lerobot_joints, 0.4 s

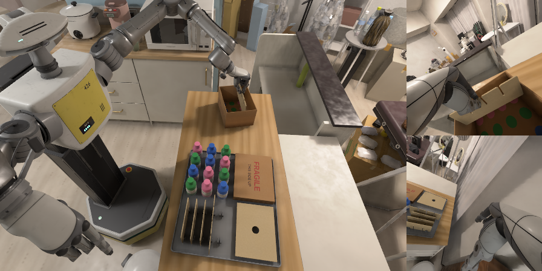R joints 82 107 -48 110 -85 86 -140, 475 -406 430, 0 0 -100, 98 -20 0, 71, tips 9 -10 133, 17 108 136, 6 47 81, -11 43 72. L joints 104 84 -121 95 -117 39 -103, 662 471 149, 13 1 -99, -90 -41 -12, 0, tips 17 -42 135, 18 -57 136, 7 -47 73, -11 -44 65. Torso joints 735. Base. Camera 737 -447 900, -19 59 -78, 95 30 0
{"right_j1.pos": 82.5, "right_j2.pos": 106.7, "right_j3.pos": -47.5, "right_j4.pos": 110.4, "right_j5.pos": -84.5, "right_j6.pos": 86.0, "right_j7.pos": -139.9, "right_grip.pos": 69, "right_thumb_x.pos": 8.7, "right_thumb_y.pos": -10.2, "right_thumb_z.pos": 133.0, "right_index_x.pos": 16.7, "right_index_y.pos": 107.7, "right_index_z.pos": 135.6, "right_middle_x.pos": 6.5, "right_middle_y.pos": 47.2, "right_middle_z.pos": 80.6, "right_ring_x.pos": -10.6, "right_ring_y.pos": 43.2, "right_ring_z.pos": 71.7, "left_j1.pos": 103.7, "left_j2.pos": 83.7, "left_j3.pos": -120.9, "left_j4.pos": 95.3, "left_j5.pos": -117.1, "left_j6.pos": 38.8, "left_j7.pos": -103.0, "left_grip.pos": 0, "left_thumb_x.pos": 17.1, "left_thumb_y.pos": -41.7, "left_thumb_z.pos": 134.5, "left_index_x.pos": 17.9, "left_index_y.pos": -57.0, "left_index_z.pos": 136.1, "left_middle_x.pos": 6.7, "left_middle_y.pos": -47.3, "left_middle_z.pos": 73.1, "left_ring_x.pos": -10.6, "left_ring_y.pos": -44.3, "left_ring_z.pos": 64.8, "t1.pos": 735.4, "forward.pos": 0.0, "left.pos": 0.0, "turn_left.pos": 0.0}

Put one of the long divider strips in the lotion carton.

{"right_j1.pos": 82.5, "right_j2.pos": 106.7, "right_j3.pos": -47.5, "right_j4.pos": 110.4, "right_j5.pos": -84.4, "right_j6.pos": 86.0, "right_j7.pos": -140.0, "right_grip.pos": 69, "right_thumb_x.pos": 8.8, "right_thumb_y.pos": -9.9, "right_thumb_z.pos": 133.1, "right_index_x.pos": 17.2, "right_index_y.pos": 112.3, "right_index_z.pos": 134.4, "right_middle_x.pos": 6.2, "right_middle_y.pos": 47.4, "right_middle_z.pos": 81.4, "right_ring_x.pos": -10.7, "right_ring_y.pos": 43.2, "right_ring_z.pos": 71.5, "left_j1.pos": 102.8, "left_j2.pos": 82.1, "left_j3.pos": -120.9, "left_j4.pos": 95.7, "left_j5.pos": -120.2, "left_j6.pos": 41.4, "left_j7.pos": -96.6, "left_grip.pos": 0, "left_thumb_x.pos": 17.9, "left_thumb_y.pos": -47.7, "left_thumb_z.pos": 132.8, "left_index_x.pos": 18.7, "left_index_y.pos": -51.2, "left_index_z.pos": 134.7, "left_middle_x.pos": 6.7, "left_middle_y.pos": -47.3, "left_middle_z.pos": 72.9, "left_ring_x.pos": -10.6, "left_ring_y.pos": -44.4, "left_ring_z.pos": 64.7, "t1.pos": 735.3, "forward.pos": 0.0, "left.pos": 0.0, "turn_left.pos": 0.0}
